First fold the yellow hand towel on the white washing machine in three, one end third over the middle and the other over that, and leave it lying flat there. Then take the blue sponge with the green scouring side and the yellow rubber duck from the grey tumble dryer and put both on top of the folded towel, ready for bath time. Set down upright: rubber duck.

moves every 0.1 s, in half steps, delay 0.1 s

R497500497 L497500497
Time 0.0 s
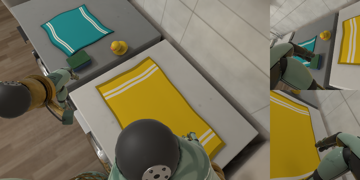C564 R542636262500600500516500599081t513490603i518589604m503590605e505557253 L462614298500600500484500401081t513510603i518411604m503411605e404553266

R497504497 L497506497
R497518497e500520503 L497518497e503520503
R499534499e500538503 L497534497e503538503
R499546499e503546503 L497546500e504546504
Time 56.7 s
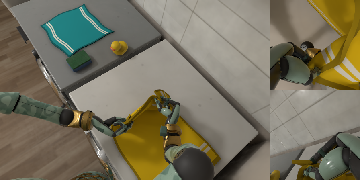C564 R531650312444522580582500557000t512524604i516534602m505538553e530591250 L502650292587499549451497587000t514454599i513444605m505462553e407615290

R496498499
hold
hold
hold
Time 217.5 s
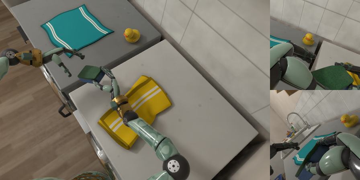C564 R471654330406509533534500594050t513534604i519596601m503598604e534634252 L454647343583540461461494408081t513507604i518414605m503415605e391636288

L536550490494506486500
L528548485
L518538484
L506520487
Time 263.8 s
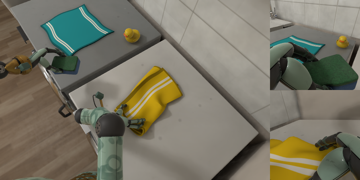C564 R506675304558556559575491435081t514494602i518590604m503591605e490614274 L439648345574567502500504400050t513494604i518432606m504431605e376601277

R473504467501486501500
R479504475500490503500m497498500
R488504486500496503500
Rm497497500
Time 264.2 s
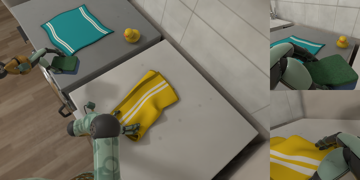C564 R501675299553556563580491441081t514494602i518590604m503592605e488612273 L438648345574567502500504400050t513494604i518432606m504431605e376601278

Rt496500500m497497500
Rm497496500
hold
Rm498496501
R501492499500500500500m498496501
R501464499
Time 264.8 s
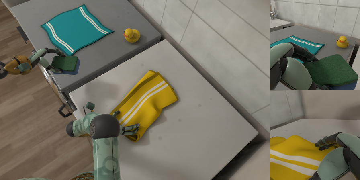C564 R501675299554556563580491440081t513494602i518590604m503591605e487612273 L438648345574567502500504400050t513494604i518432606m504431605e376601278

R501442499500494503500m499496501
R504438504497482503500t501497501m501500500e509436473
R509448511494472503500t502495501m502502499e510440468
R512464514493468502500
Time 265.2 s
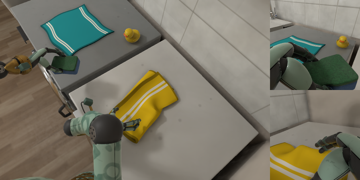C564 R501663301546558567585491449081t511493603i518590604m502587606e489602269 L438648345574567502500504400050t513494604i518432606m504431605e376601277

R512478516493466502500
R511486518493466502500m501501500
R511490518493466502500t501500500
R511492515493466502500
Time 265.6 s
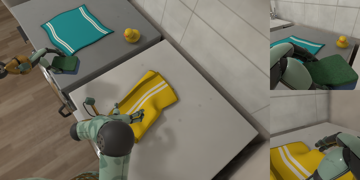C564 R503658306525563573597490476081t512489603i518590604m503590605e497592262 L439648345574567502500504400050t513494604i518432606m504431605e376601277

R511494515492466500500
R511494515492466500500
R509494514492466500500
R510494512490468499500
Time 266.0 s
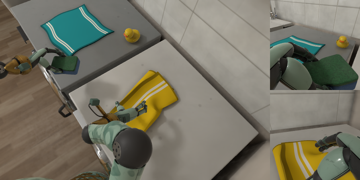C564 R504657310505569573599490503081t513489603i518590604m504590605e505589257 L438648345574567502500504400050t513494604i518432606m504431605e376601277

R510496512489468498500
R509496511487466496500
R508496510488466495500
R508496510488468495500
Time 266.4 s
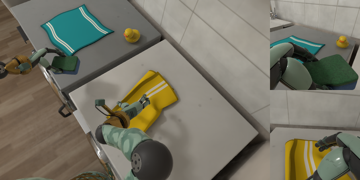C564 R506657313489575565595489529081t513489603i518590604m504590605e513587251 L439648345574567502500504400050t513494604i518432606m504431605e376601277

R509496511487470494500
R508498510485470492500
R506498511487468491500
R506498508487468491500
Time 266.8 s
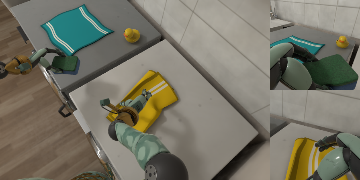C564 R507656315480583553585488552081t513489603i518590604m504590605e518586246 L439648345574567502500504400050t513494604i518432606m504431605e376601277

R506498508487470491500
R505498507487470491500
R505498507485470489500
R505498507487470488500
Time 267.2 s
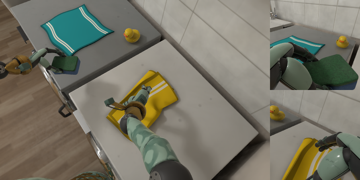C564 R508656317475589538569489571081t513489603i518590604m504590605e517585243 L439648345574567502500504400050t513494604i518432606m504431605e376601277

R505500507490470488500
R503500506490470488500
R503500506491470486500
R504500504492468488500
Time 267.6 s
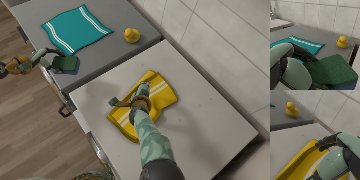C564 R509656318477594526552489585081t513489603i518590604m504590605e514583244 L439648345574567502500504400050t513494604i518432606m504431605e376601277

R504500504492468488500
R504500504494468486500
R504502504495470485500
R504502504497470486500
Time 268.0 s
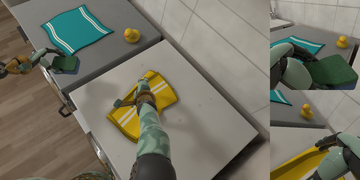C564 R510657320483597515526490596081t513489603i518590604m504590605e510583247 L439648345574567502500504400050t513494604i518432606m504431605e376601277

R504502501497468486500
R504500501497468486500
R504500501499468486500
R504502501501468484500
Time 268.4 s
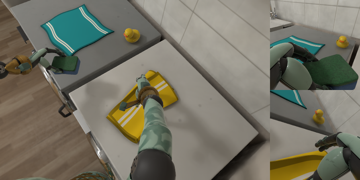C564 R511657320489599509503491600081t513489603i518590604m504590605e511584248 L439648345574567502500504400050t513494604i518432606m504431605e376601277

R504502501501468484500
R504502501501468487500
R503502500502468489500
R504502498504468487500
